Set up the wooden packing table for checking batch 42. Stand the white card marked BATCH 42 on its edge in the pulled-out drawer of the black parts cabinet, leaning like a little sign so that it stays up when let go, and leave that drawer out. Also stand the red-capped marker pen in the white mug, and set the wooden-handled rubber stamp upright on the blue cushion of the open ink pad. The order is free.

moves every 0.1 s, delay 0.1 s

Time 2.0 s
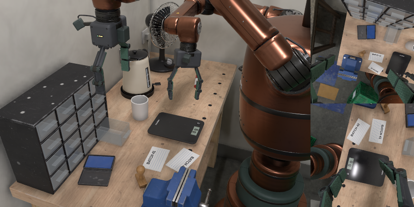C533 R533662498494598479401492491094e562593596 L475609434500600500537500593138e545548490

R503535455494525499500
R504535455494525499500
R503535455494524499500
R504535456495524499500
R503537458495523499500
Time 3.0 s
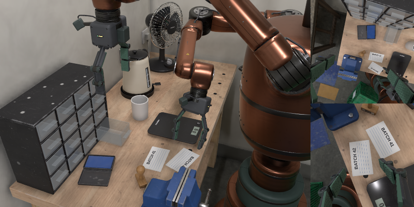C533 R535693466482595473415499553094e553608569 L475609434500600500537500593138e545548490

R501530497498508500500
hold
hold
hold
R500500501
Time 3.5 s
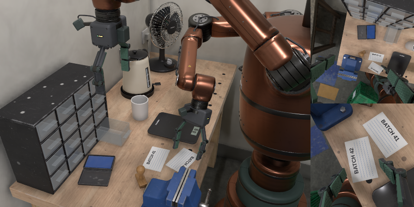C533 R535703465479594473421500561094e553614566 L475609434500600500537500593138e545548490

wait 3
R501501500
R501503500500501500500
R501505499
R501506499500502500500
R501507500
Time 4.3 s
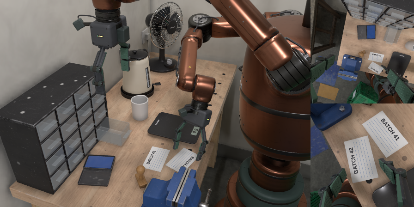C533 R535704465479594473421500561094e553615566 L475609434500600500537500593138e545548490

R501507500
R500507500
R500506500500500500476
hold
R500500500
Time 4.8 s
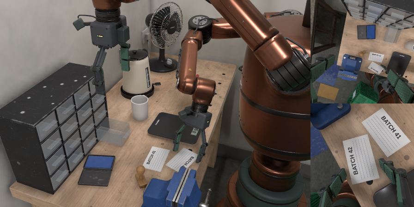C533 R535706465479594473422500562094e553616565 L475609434500600500537500593138e545548490

R501500501
hold
R501503500
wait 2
R495491503503497501500
R488480505507493502500
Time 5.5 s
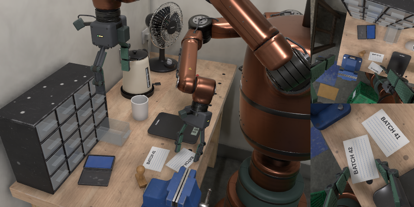C533 R535705465479594473422500562075e553616565 L475609434500600500537500593138e545548490

R481470508511488503500
R477467509514485503500
R476471509516483504500
R475475509517482504500
R476480509517481505500
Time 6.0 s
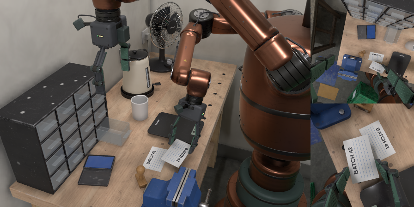C533 R529696468479596483413489549075e553607561 L475609434500600500537500593138e545548490

R476481509517481505500
R477483509517481505500
R476483509517481505500
R476483509517481505500
R476483509517481505500
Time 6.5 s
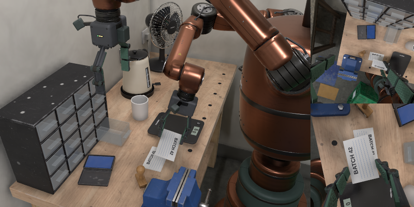C533 R519688471475597500405475520075e553599553 L475609434500600500537500593138e545548490

R477483509517482505500
R477483509518482505500
R477483508518482505500
R476483509518481505500
R476484509517481505500
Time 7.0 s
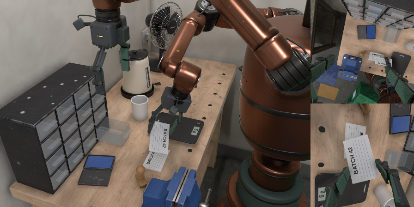C533 R509682475466593515406468489075e555593544 L475609434500600500537500593138e545548490

R476483509517481505500
R476483509517481504500
R476483508517481505500
R476483509517481505500
R476483509517481505500
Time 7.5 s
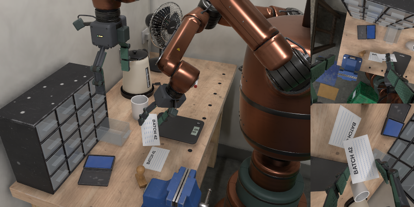C533 R499675478455586526415469457075e557589537 L475609434500600500537500593138e545548490

R474484510517482505500
R473484510517482505500
R471485510517481505500
R468486511517481505500
R464488513517481504500
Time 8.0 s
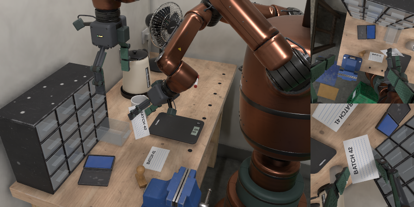C533 R489669482442575532432477430075e559585534 L475609434500600500537500593138e545548490

R460490515517482504500
R453493518517482505500
R448497520516482505500
R451499520513485504500
R460500517510488503500
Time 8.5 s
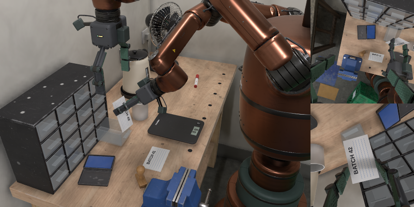C533 R472666488430564532453493412075e559585533 L475609434500600500537500593138e545548490

R475500511506492502500
hold
R496500502
hold
hold
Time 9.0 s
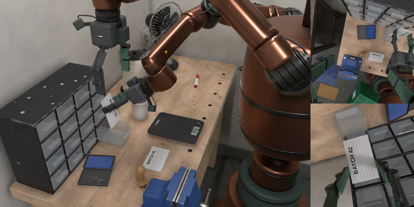C533 R461666492425559530463500407075e558588535 L475609434500600500537500593138e545548490

hold
R499507501
R498515502
R496526503
R495533503
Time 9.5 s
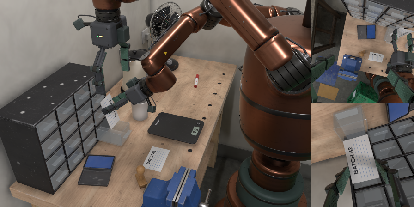C533 R461668492425559530463500407075e557589535 L475609434500600500537500593138e545548490

R495536503
R496535502
R496528502
R497520501
R499512501
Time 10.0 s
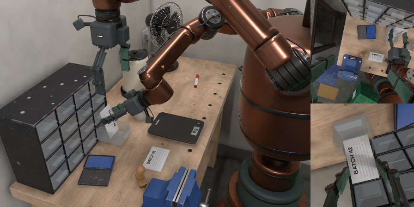C533 R459681493425559530463500407075e556599533 L475609434500600500537500593138e545548490

hold
hold
hold
hold
hold
R500500500500500500514
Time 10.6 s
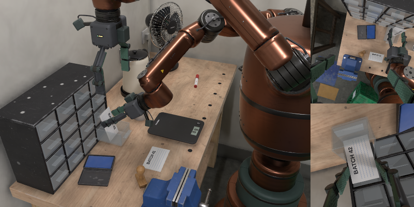C533 R458684493425559530463500407075e556601532 L475609434500600500537500593138e545548490

R500500500500500500511
hold
hold
hold
hold
R505496499
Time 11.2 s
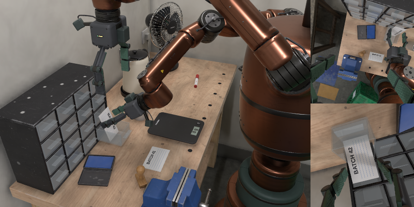C533 R458684493425559530463500407086e556602532 L475609434500600500537500593138e545548490

R511488496
R519479493
R526471490
R528470490
R525473490
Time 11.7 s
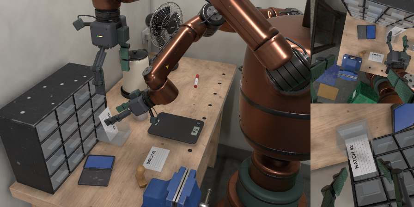C533 R464678491424559529464500407086e557595533 L475609434500600500537500593138e545548490

R518480493
hold
R505495499
hold
hold
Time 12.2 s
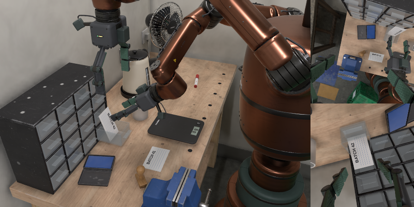C533 R470672489425559529463500407086e558588533 L475609434500600500537500593138e545548490

hold
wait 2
R509501511499504499469
R519502524498508499500
R530504540496512498500
R538505550496515498500
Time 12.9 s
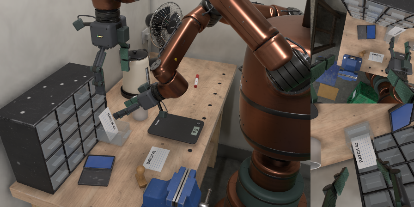C533 R473672493427560532459499409078e558586535 L475609434500600500537500593138e545548490

R543506557495518497500
R546507560495519497500
R547507561495520497500
R548507561496520496500
R548507561496520496500
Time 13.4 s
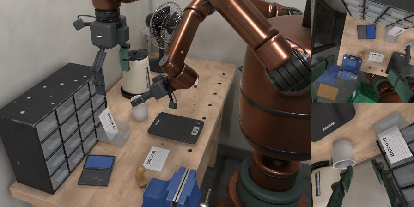C533 R490674515437564543439494421055e558579548 L475609434500600500537500593138e545548490

R548506561496520496500
R548507561495520496500
R548507561495520497500
R548507561495520497500
R548507561496520497500
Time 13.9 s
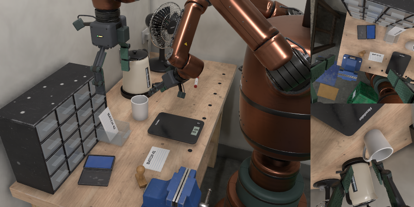C533 R508677539453570553421492440055e559574565 L475609434500600500537500593138e545548490

R548507561496520496500
R548507561496520496500
R548507561496520496500
R549507560495520496500e521496550
R549507560495520496500
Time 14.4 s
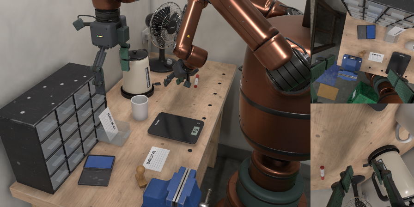C533 R527679563470575559407492463055e564572585 L475609434500600500537500593138e545548490

R548506560495520497500
R548506560496520497500
R547507559496520497500
R547509558495520496500
R545512555495520496500e539503549
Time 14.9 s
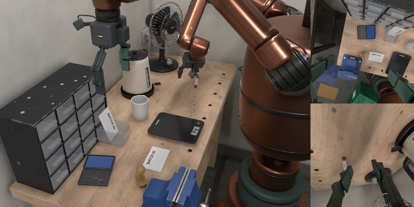C533 R545682587489580559401494489055e576571607 L475609434500600500537500593138e545548490

R539520548495520497500
R531529537496519497500
R519534523496516497500
R510534511497513498500
R504524504
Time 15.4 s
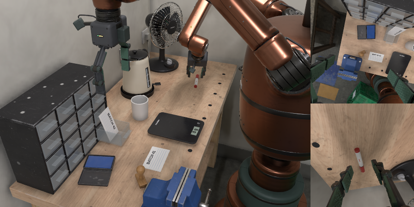C533 R558692603507584553401499515055e587576622 L475609434500600500537500593138e545548490

hold
hold
hold
hold
R501507500
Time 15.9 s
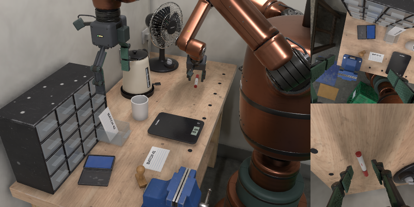C533 R559696604510585552402499520055e585581623 L475609434500600500537500593138e545548490

R502513500
R502517500
R502517500500500500460
R501514500500500500460
R501511500500500500460
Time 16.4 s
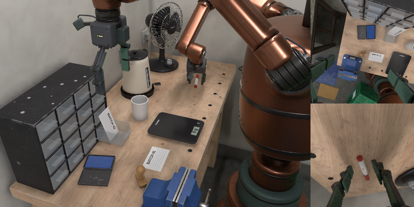C533 R559702604510585552402500520053e584584623 L475609434500600500537500593138e545548490

R500507500500500500460
hold
hold
hold
hold
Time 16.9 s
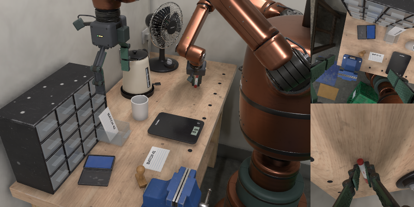C533 R559704604510585552402500520016e583586623 L475609434500600500537500593138e545548490

hold
R501500500500500500493
R501500500500500500504
hold
hold
R500486499498501501500
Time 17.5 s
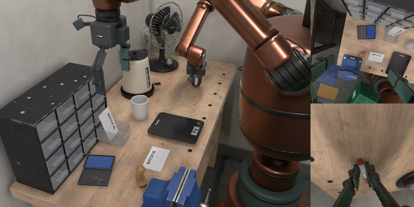C533 R559704604510585552402500520016e583586623 L475609434500600500537500593138e545548490

R498472498496502502500e517477507
R490458489491505505500
R481453478487507508500
R471455466483509510500
R464461459481510511500
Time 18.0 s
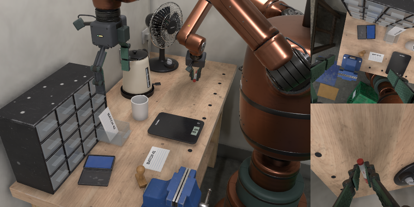C533 R556692600507590543403496525016e589579626 L475609434500600500537500593138e545548490

R460466455481511512500
R458469452480511512500e507495503
R457470451480511513500e504496501
R457470451480510513500e502497500
R457470452480511513500e501499500
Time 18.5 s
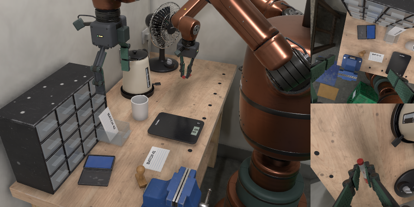C533 R540678582497598518409490541016e594575628 L475609434500600500537500593138e545548490

R457470452480511513500e499501500
R457470452480511513500e497503499
R456470451480510513500e496503499
R457470451479510513500
R456470451479511513500
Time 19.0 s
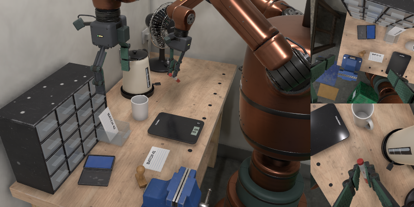C533 R523666562481598492418489557016e593574627 L475609434500600500537500593138e545548490

R456470452480511513500
R454471452480511513500
R450475453480510513500
R446479455481510513500e480510487
R442486460483509511500
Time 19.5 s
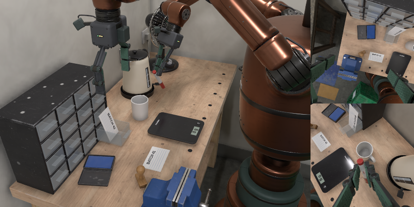C533 R505655543463588471429493571016e589577624 L475609434500600500537500593138e545548490

R441492465485508510500
R449497472488507508500
R459499479490505507500
R475500487
R487500494497502503500
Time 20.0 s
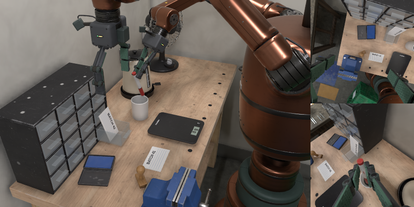C533 R484652531450577460437500578016e579584617 L475609434500600500537500593138e545548490

hold
hold
hold
hold
R501512501
R502524503
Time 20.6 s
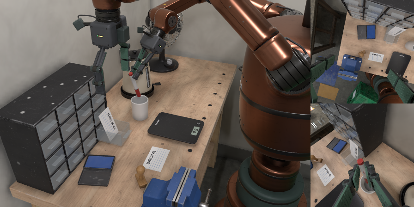C533 R482652530449576459438500578016e577585616 L475609434500600500537500593138e545548490

R503541504
R503550504
R503553503
R504550503
R503539502e495516498
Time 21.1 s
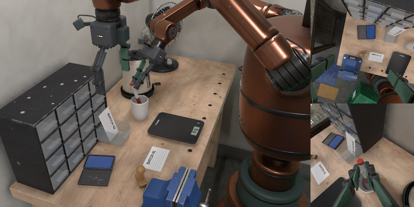C533 R483667531449576459438500578016e576592617 L475609434500600500537500593138e545548490

R503528501
R502516501
R501508501
hold
hold
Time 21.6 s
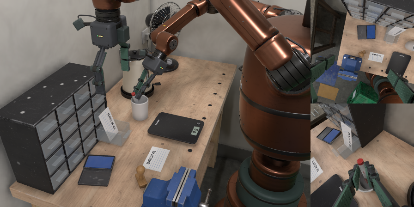C533 R484678532449576459438500578016e575597617 L475609434500600500537500593138e545548490

hold
hold
R501499500500500500529
hold
hold
hold
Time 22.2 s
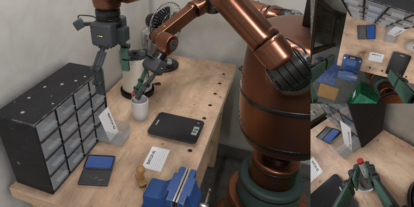C533 R484678532449576459438500578020e575597617 L475609434500600500537500593138e545548490

hold
hold
hold
hold
R503495502
R509487506
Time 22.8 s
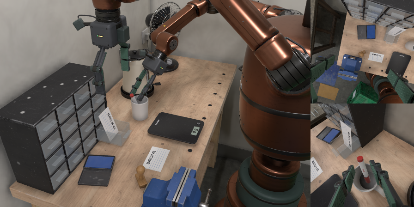C533 R484678532449576459438500578045e575597617 L475609434500600500537500593138e545548490

R516476512
R523466518
R528460522
R530458523
R527461520
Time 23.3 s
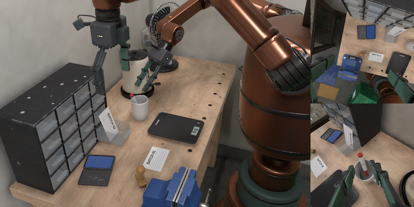C533 R491667538448575460438500579045e581591623 L475609434500600500537500593138e545548490

R522469516
R515478511
R509488506
hold
hold
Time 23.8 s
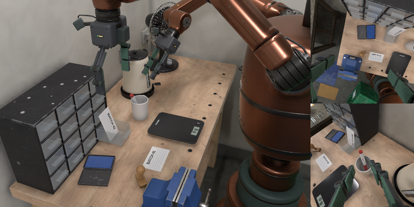C533 R498657543448575460438500578045e591585629 L475609434500600500537500593138e545548490

hold
hold
L504512499501504501460
L507527498502508502460
L512545497503513503460
L515557496503516504460e503501505
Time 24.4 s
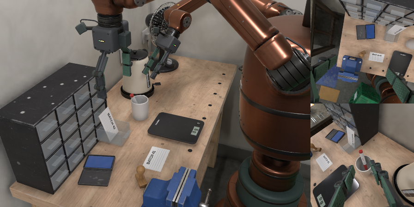C533 R498657543449576459438500578045e592585630 L476613434499600501541499591127e545548490

L518564495504518504460e502500502
L519567495504519504460e499499497
L519568495504519505460
L519569495504520505500
L519569495504520505500
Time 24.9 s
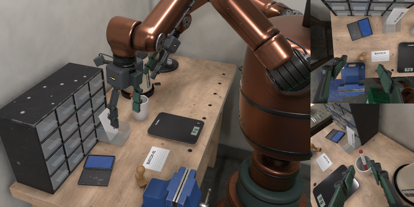C533 R498657543449576459438500578045e592585630 L482639432494599508563497578082e545548490

L520569495504520505500e482505480
L519568495504519505500e479507476
L518567495504519504500e475512475
L515563497504519504500e472524485
L512558499503519504500e470539496
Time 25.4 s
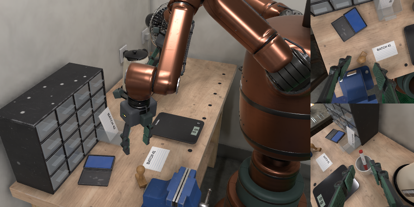C533 R498657543449576459438500578045e592585630 L489667430491598517582497557065e537551483

Re500497499 L508546501503517504500e474544508
L504534501502513504500e479543510
L501520501502508503500e487529509
hold
hold
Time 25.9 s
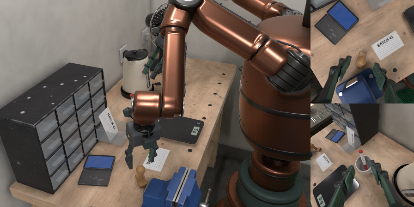C533 R498657543449576459438500578045e592584630 L492682430491597522591499541065e527566483

hold
hold
hold
L501509500e496515507
L501517501e493528512
L500524502e491539516
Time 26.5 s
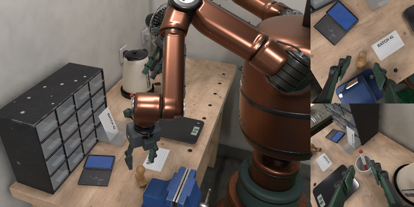C533 R498657543449576459438500578045e592584629 L492683430490597522592500540065e527568484

L499525502500500500460e492542517
L499521502500500500460e494539515
L500516502500500500460e496531511
L500510501500500500460e498521508
L500505501500500501466e500509505
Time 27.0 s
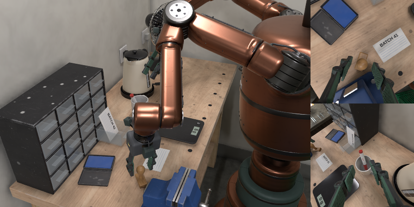C533 R498657543449576459438500578045e592584629 L492692431491597522592499540054e524583490

hold
L501500500
hold
hold
hold
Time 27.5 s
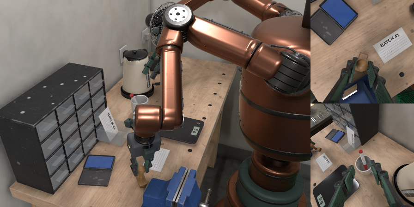C533 R498657543449576459438500578045e592584630 L492693431490597522592500540030e524585491

hold
L497487501500498500500e504504509
L493475504500496500500e508502514
L485469509500490500500e512497518
L479473513500484500500e512493515
L474481515500479500500e512494515
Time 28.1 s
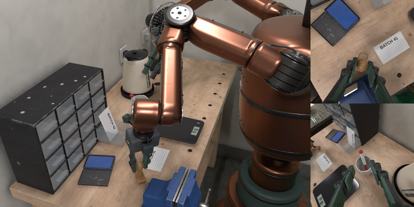C533 R498657543449576459438500578045e592584629 L490688432489597522590500544029e525586494

L472489515500476500500e511505518
L472494516500476500500e510516520
L473497516500475500500e509517520
L473499517500476501500e509520518
L473500516501475501500e509524518
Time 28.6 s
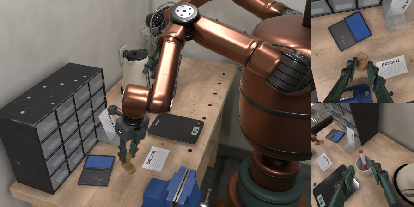C533 R498657543449576459438500578045e592584629 L479683438484597517572500569029e530588501

L473500516501476501500
L472500516500475500500
L472499516500476500500
L473499516500475501500
L473500516500475501500
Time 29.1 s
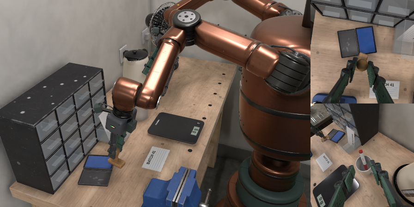C533 R498657543449576459438500578045e592584630 L468683444479597511545500590029e533594507

L472501517500475501500
L472502516500476501500
L472504516500478501500
L475506515500481500500
L479508512500485500500
